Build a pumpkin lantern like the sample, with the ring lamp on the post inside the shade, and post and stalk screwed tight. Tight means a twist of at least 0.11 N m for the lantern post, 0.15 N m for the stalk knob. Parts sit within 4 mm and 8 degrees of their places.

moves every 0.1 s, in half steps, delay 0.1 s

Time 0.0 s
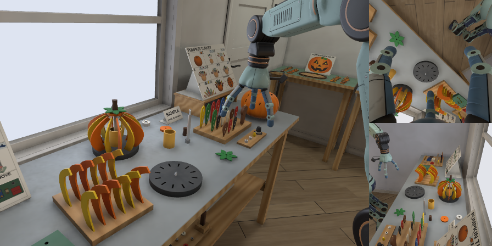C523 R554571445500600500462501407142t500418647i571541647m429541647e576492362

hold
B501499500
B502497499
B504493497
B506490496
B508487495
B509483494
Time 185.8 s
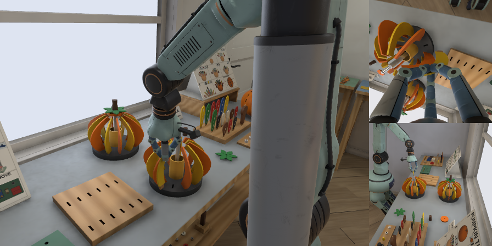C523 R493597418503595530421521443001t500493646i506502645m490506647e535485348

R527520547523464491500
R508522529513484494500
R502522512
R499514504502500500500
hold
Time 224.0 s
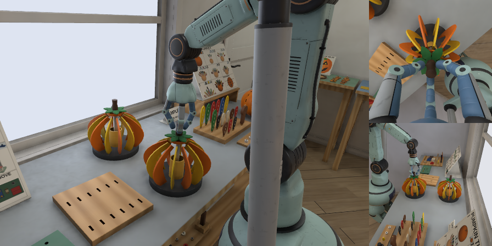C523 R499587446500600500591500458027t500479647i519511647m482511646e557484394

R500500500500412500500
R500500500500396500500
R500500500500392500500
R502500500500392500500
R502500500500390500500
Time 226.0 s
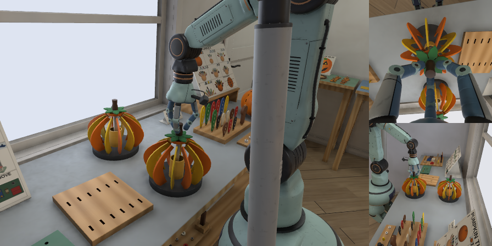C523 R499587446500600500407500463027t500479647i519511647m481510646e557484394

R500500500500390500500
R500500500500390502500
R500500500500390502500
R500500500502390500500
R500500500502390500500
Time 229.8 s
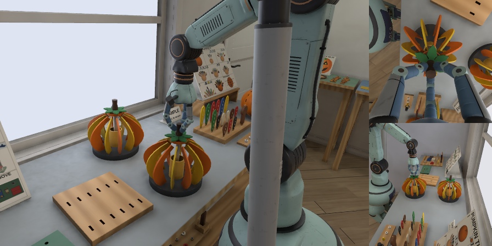C523 R500587446500600501448499585014t500485646i513507646m487508646e557484394

R500500500500608498500
R500500500500610498500
R500500500500612500500
R500500500500608500500
R500500500500608500500
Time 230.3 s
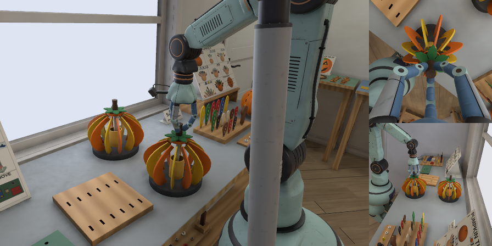C523 R500587446500600500547500588014t500485646i513507646m487508646e557484394

R500500500500610500500
R500500500500610500500
R500500500500612500500
R500500500500610498500
R500500500500602498500t500508497i489494495m509494495
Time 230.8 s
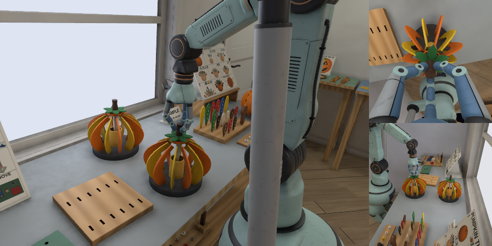C523 R499587446499600500600501505014t500485646i513507646m487508646e557484394

R500500500500564500500t500503499i496498499m503498499
Rt500499500i501501500m499501500
Rt500497500i502502500m497502500
Rt500496499i504503499m496502499
Rm497502500
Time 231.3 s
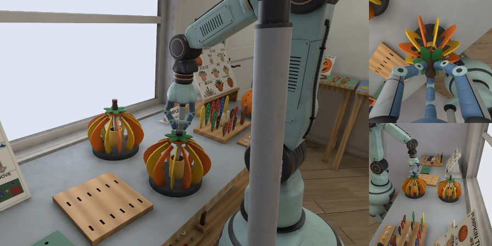C523 R499587446500600500590500457018t500483647i515508647m486509646e557484394

Rt500497500m498501500
hold
R500500500500494500500m499500501
R500500500500456500500
R500500500500414500500t500499500
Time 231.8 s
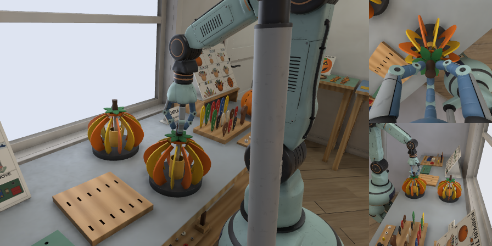C523 R500587446500600500591500459025t500480646i518510646m483510646e557484394

R500500500500396500500m499500500
R500500500500390500500
R500500500500390500500
R500500500500390502500
R500500500500392502500
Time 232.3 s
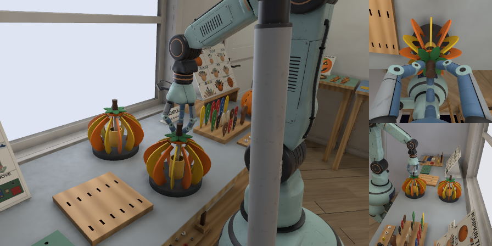C523 R500587446500600500587500549027t500479646i518511646m481510647e557484394

R500500500500392500500
R500500500500390500500
R500500500500392500500
R500500500500394500500
R500500500500392500500
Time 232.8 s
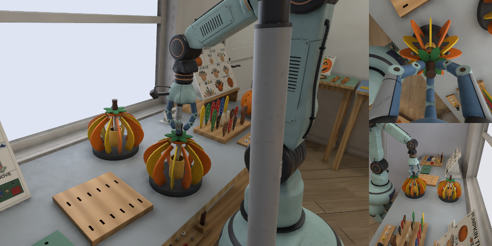C523 R499587446500600500503500600027t500479646i518511646m481510647e557484394

R500500500500390500500
R500500500500392500500
R500500500500394500500
R500500500500394500500
R500500500500392500500
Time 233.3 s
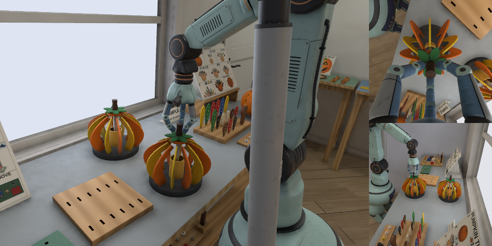C523 R500587446500600500416500554027t500479646i518511646m481510647e557484394

R500500500500390500500
R500500500500392500500
R500500500500390500500
R500500500500390500500
R500500500500392502500
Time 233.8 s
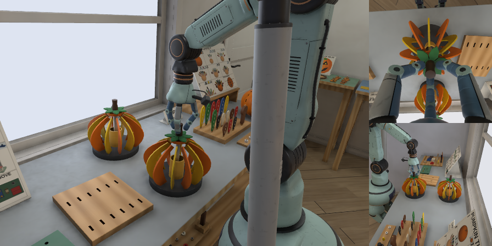C523 R500587446500600500410500456027t500479646i518511646m481510647e557484394

R500500500500392502500
R500500500500394500500
R500500500500390500500
R500500500500392500500
R500500500502390502500
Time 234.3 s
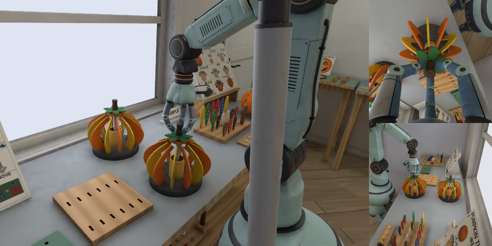C523 R499587446500600500490500400027t500479646i518511646m481510647e557484394

R500500500502400502500
R500500500500436500500
hold
hold
hold
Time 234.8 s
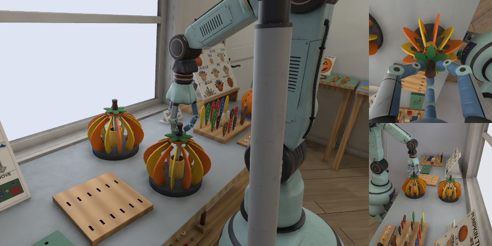C523 R499587446500600500556500417027t500479646i518511646m481510647e557484394

Rt500504501i497498501m505498500
hold
Rt500505500i496498500m505498500
Rt500506500i495497500m505497500
Rt500506500i495497500m505497500
Rt500502499i498499499m502499499
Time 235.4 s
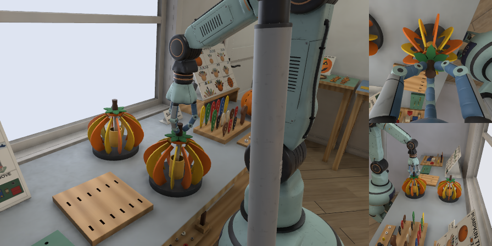C523 R499587446500600500556500417018t500483647i515509647m486508647e557484394

Rt500505497i493496496m507496496
Rt500509494i488493492m512493492
R502500500500506500500t500512494i486492492m515491491
R502500500500544500500m514492492
R500498500500586500500
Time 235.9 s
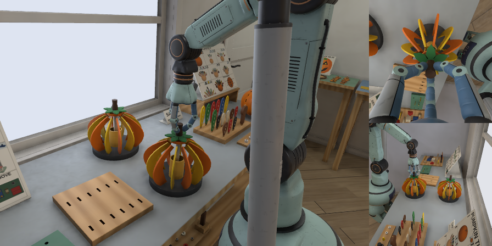C523 R500587446500600500554500416015t500485647i514508646m487508647e557484394

R500498500500606500500m513492492
R500500500500610500500
R502500500500610498500
R502498500500610498500
R500498500500610500500
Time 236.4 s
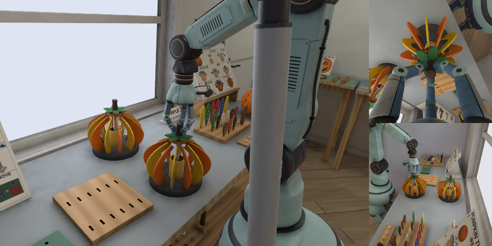C523 R499587446500600500465500406014t500485647i514507646m487508646e557484394

R500498500500610500500
R502498500498610500500
R500500500498612500500
R500498500500612500500
R500498498500608500500
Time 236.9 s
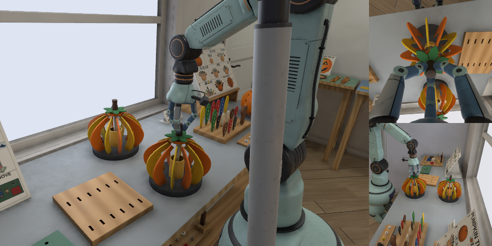C523 R499587446500600500401500483014t500485646i514507646m488508646e557484394

R500500498500610500500
R500498500500610500500
R500498500500608500500
R500498500500608500500
R500498500498610500500
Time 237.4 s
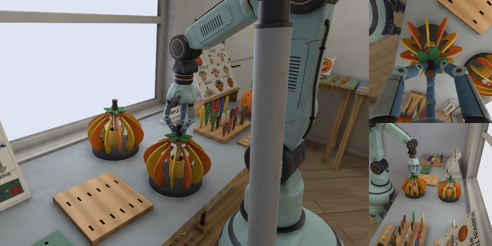C523 R500587446500600501435499576014t500485646i514507646m488508646e557484394

R500500500498610500500i486494493m512491493
R500498500500610500500
R500498500500608500500
R500500500500610500500
R500500500500610500500
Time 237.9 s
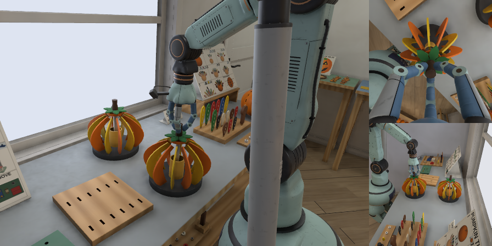C523 R500587446500600500532500595014t500485646i514508646m487508646e557484394

R500498500500610498500
R500498500500612498500
R500500500500610500500
R500498500500608500500
R500498500500608500500
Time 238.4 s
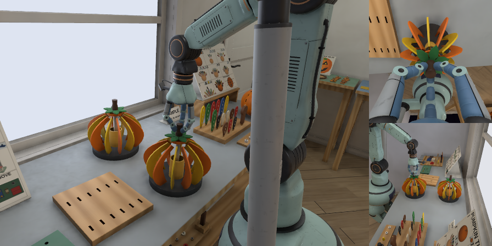C523 R500587446500600500598500520014t500485646i513508646m487507646e557484394

R500500500500602500500t500508496i490495494m510493494
R500498500500564500500t500503499i497498499m503498499
R500498500500522500500t500499500i501501500m499501500
Rt500497500i503502500m497502500
Rt500495500i504503500m496502500
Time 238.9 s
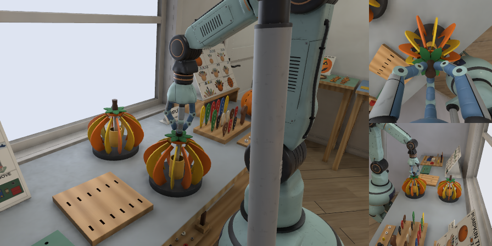C523 R499587446500600500588500453016t500484647i515508647m487508647e557484394

Rt500495500i504503500m495502500
Ri502501500
Rt500499500m498501500
R500500500500494500500
R500500500500454500500
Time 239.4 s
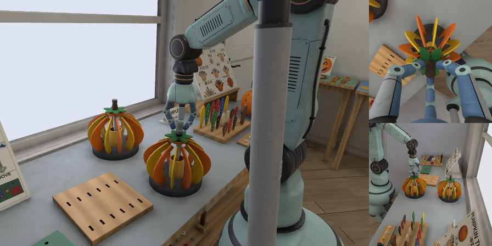C523 R500587446500600500588500453027t500478647i518511647m481511647e557484394

R500500500500412500500
R500500500500396500500
R500500500500390500500
R500500500500392500500
R500500500500390502500
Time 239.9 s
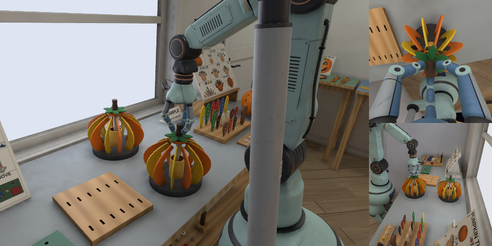C523 R500587446500600500597500526027t500479647i518511647m481511647e557484394

R500500500500390502500
R500500500500390500500
R500500500500390500500
R500500502500392500500
R500500500500392500500
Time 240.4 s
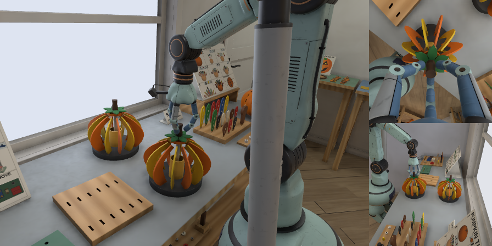C523 R499587446500600500527500596027t500479647i518511647m481511647e557484394

R500500500500390500500
R500500500500390502500
R500500500500390502500
R500500500500390500500
R500500500500390500500
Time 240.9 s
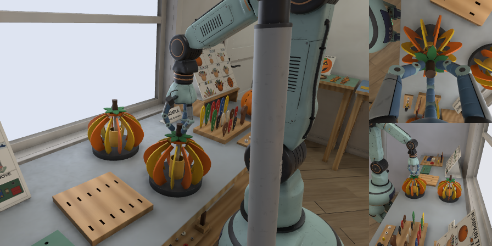C523 R499587446499600500431499573027t500479647i518511647m481511647e557484394

R500500500500392500500
R500500500500390500500
R500500500500390500500
R500500500500392500500
R500500500500390500500
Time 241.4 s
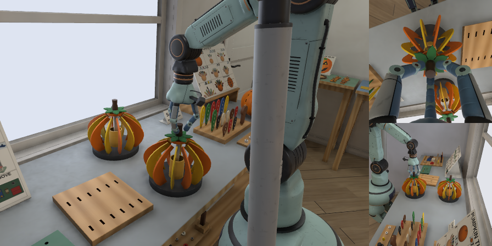C523 R500587446500600500402500478027t500479647i518511647m481511647e557484394

R500500500500390500500
R500500500502390502500
R500500500500390502500
R500500500500392500500
R500500500500392500500
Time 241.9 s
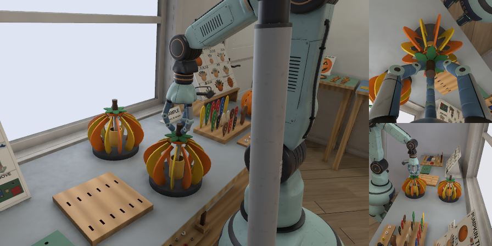C523 R500587446500600500469500405027t500479647i518511647m481511647e557484394

R500500500500390500500
R500500500500400500500
R500500500500438502500
R500500500500478502500
hold
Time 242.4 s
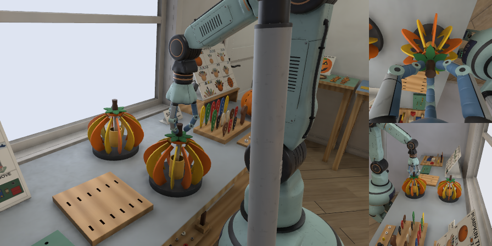C523 R499587446500600500554500416027t500479647i518511647m481511647e557484394

hold
Rt500506500i496498500m505497500
hold
Rt500506500i496498500m505497500
Rt500506500i495497500m505497500
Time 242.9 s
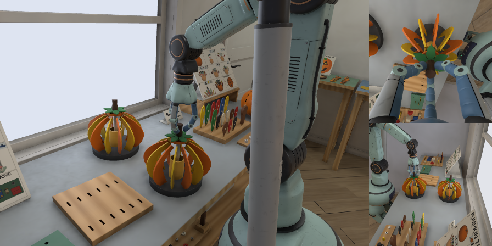C523 R499587446500600500556500417019t500483647i516509647m485509647e557484394

Rt500501500m505497500
Rt500503498i497498498m504498498
Rt500507496i492496495m509495494
Rt500512494i488493492m513492491
R500500500500506500500t500513494i486492492m514492491
R500500500500546500500
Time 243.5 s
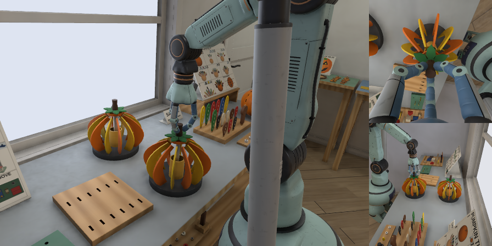C523 R499587446500600500555500417015t500485647i514508646m487507647e557484394

R502500500500588498500i487493493
R502500500500604498500t500511495
R500500500500608500500
R502500500500608500500
R502500498500610498500
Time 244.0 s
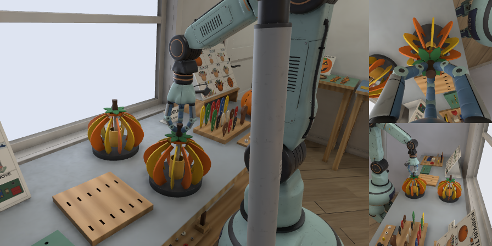C523 R499587446500600500485500401014t500485647i514508646m488508646e557484394

R500500498500610498500
R500500500500610500500
R502500500500608500500m513491493
R500500498500610500500
R500500498500610500500
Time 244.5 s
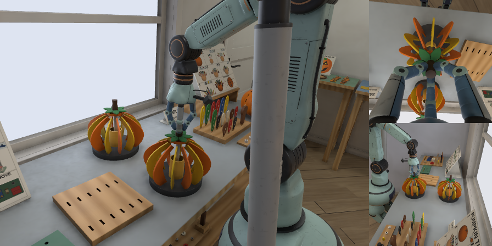C523 R500587446500600501407500464014t500486647i514508646m487508646e557484394

R500500500500610500500
R500500500500610500500
R500500500500608500500
R500500500500610500500
R500500500500610502500m512490492
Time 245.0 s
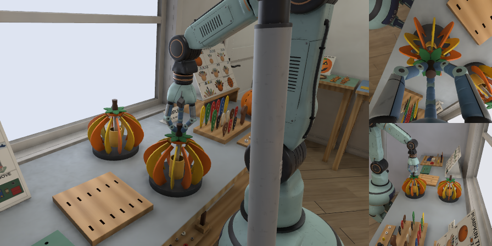C523 R500587446501600501421500561014t500486647i514508646m488508647e557484394

R500500500500610502500
R500500500500608500500
R500500500500610500500
R500500500500608500500
R500500500500610500500
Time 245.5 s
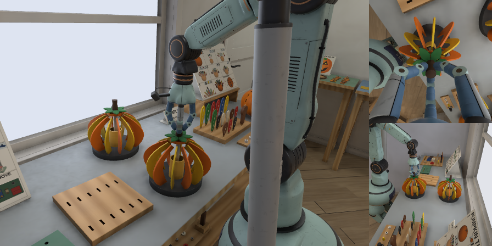C523 R500587446500600500513500599014t500485647i514508646m487508646e557484394

R500500500500610500500
R500500500500608500500
R500500500500608500500
R500500500500608500500
R500500500500608500500
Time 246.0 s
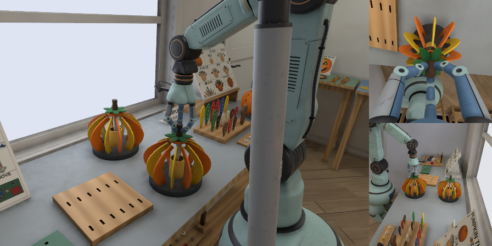C523 R500587446500600500592500539014t500485647i514508646m488508646e557484394

R502500500502610500500
R502500500500602498500t500509496i490495495m509492495
R500500500500564498500t500503499i496498499m503497499
R500500500500524500500t500499500i501501500m499501500
Rt500497500i503502500m497502500
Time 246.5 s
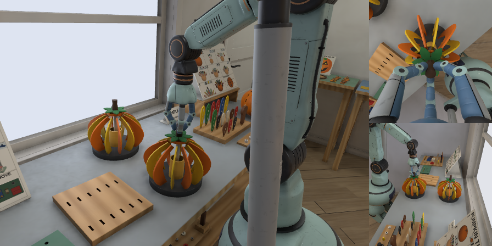C523 R499587446500600500589500454015t500485647i514508646m487508647e557484394

Rt500495499i504503499m496502499
Rt500490499i509506499m491505499
Ri506504500m493504500
Rt500495500
R500500500500492500500
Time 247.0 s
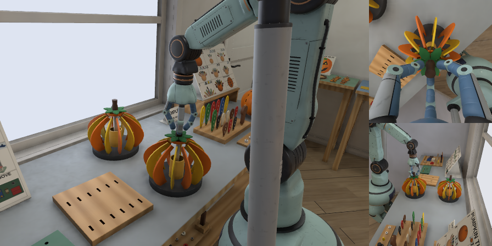C523 R500587446500600500588500452032t500475646i521512646m480512646e557484394

R500502500500454500500
R500502500500416500500
R500502500500398500500
R500502500500394500500
R500504500500394500500
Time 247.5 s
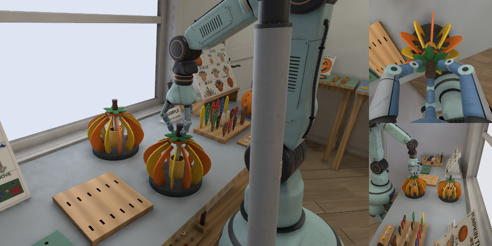C523 R500588446500600500600500503035t500474646i522513646m478513646e557484394

R500504500500394500500
R500504500500394500500
R500502500500394500500
R500502500500394500500
R500502500500396500500
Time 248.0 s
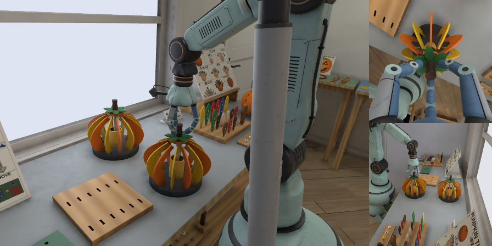C523 R500589446500600501552499586035t500474646i522513646m478513646e556484395

R500504500498396500500
R500504500498394500500
R500502502500396500500
R500502502500394500500
R500502500500396500500
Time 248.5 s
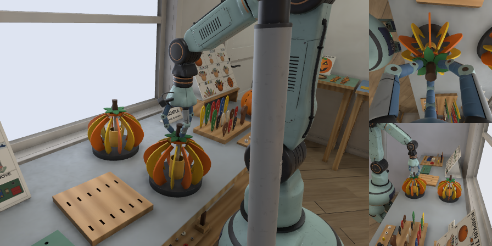C523 R500590446500600500456500590035t500474646i522513646m478513646e556484395

R500504500500394500500
R500504500500396500500
R500502500500394500500
R500502500500394500500
R500500500500394500500
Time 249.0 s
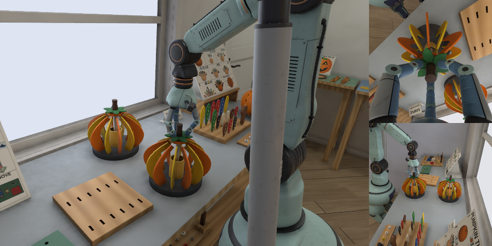C523 R500590446500600501401500512035t500474646i522513646m478513646e556484395

R500500500500396500500
R500500500500402500500
R500500500500438500500
R500500500500480500500
hold
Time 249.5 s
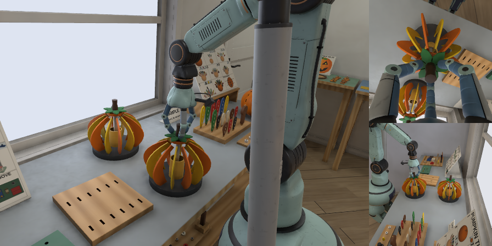C523 R500590446500600500426500433035t500474646i522513646m478513646e556484395

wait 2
Rt500505500i497498500m504497500
R498502500
Ri497498500
R500500500t500505500i497498500m504498500
Ri497498500m504498500
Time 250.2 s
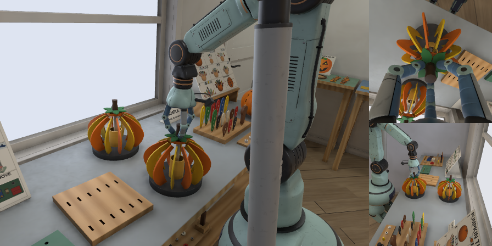C523 R499591446500600500427500432027t500479646i519511646m482510647e555484395

Rt500505500i497498500m504498500
Rt500499500i496498500m505497500
Rt500499500m500500499
Rt500505498i496498498m506497497
Rt500512495i488493493m514492492
Rt500517492i482490489m520489488
Rt500513494i486492492m516491491
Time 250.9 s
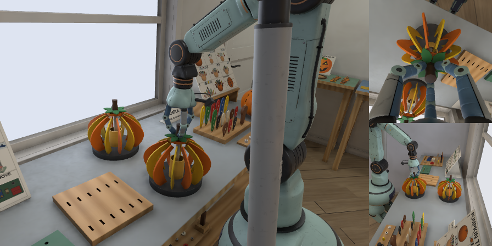C523 R499591446500600500427500432019t500483646i515509646m485509646e556484395

hold
R500498500500510500500t500512495
R500498500500522498500
R500500500500536498500
R500500500500544500500
R500498500500554500500
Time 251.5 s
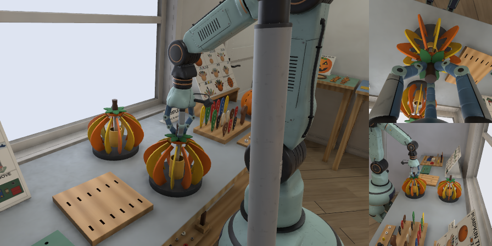C523 R499591446501600500417501444018t500483646i516509646m486509646e555484396

R500498500500560500500
R500500500500562500500
R500500500500562500500
R500500500500562500500
R500500500500562500500t500512494i486493493m514490492
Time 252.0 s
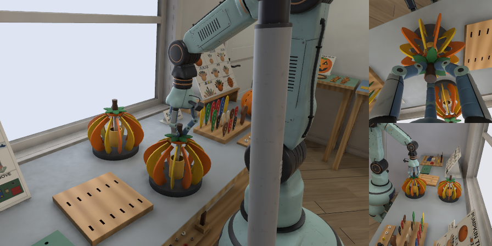C523 R500591446501600500400501496018t500483647i516509646m486509646e555484396

R500498500500564500500
R500498500500564500500
R500500500500564500500t500513494i484493492m515489491
R500500500500562500500t500512494i485494493m514490492
R500500500500562500500
